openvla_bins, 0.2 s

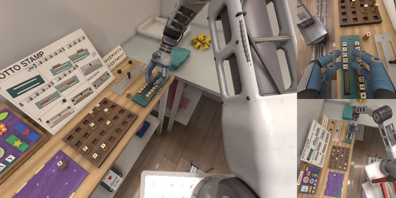R 26 -90 710, -33 87 37, -81 -46 36, 26, tips 18 -21 146, 18 21 147, -18 21 147, -18 -21 147. Base. Head 2 52. Camera 578, 0 -61 -79

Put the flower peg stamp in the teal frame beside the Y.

105 131 122 128 119 117 53 128 128 128 128 128 128 128 128 128 128 128 128 128 128 128 128 128
